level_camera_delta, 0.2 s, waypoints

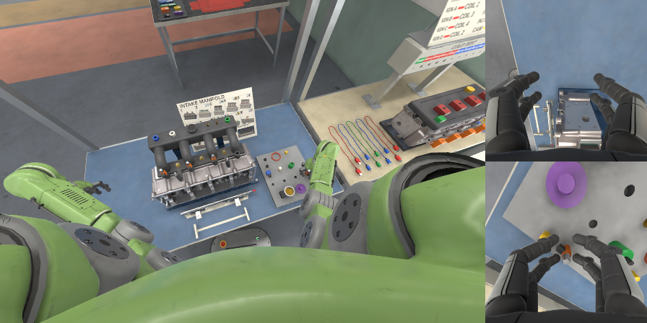R 362 885 371, 0 100 0, -89 0 45, 20, tips 18 -18 146, 18 18 147, -18 18 147, -18 -18 147. L -554 684 163, 1 100 0, -32 0 95, 84, tips 18 50 146, 18 -50 147, -18 -50 147, -18 50 147. Base. Camera 921, 0 89 45, 100 0 0

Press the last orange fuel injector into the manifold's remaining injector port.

R500501499500500500499t500501500i500498500m500499500r500502500 L500500500500500500501t500500500i500500500m500500500r500500500 B500500500
